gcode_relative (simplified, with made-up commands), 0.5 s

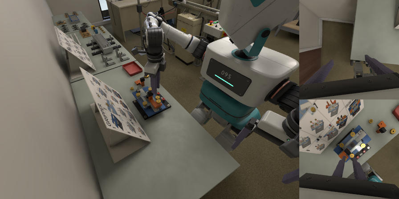R 405 -178 170, 0 -1 -100, -81 -59 0, 30. L 346 293 207, 0 0 -100, 23 -97 0, 128. Base. Camera 684 266 651, -32 -60 -73, -85 52 -5

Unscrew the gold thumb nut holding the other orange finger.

T1 G91 G1 X2.8 Y26.6 Z-42.2 A-0.1 B-0.1 C-26.3 S29.9
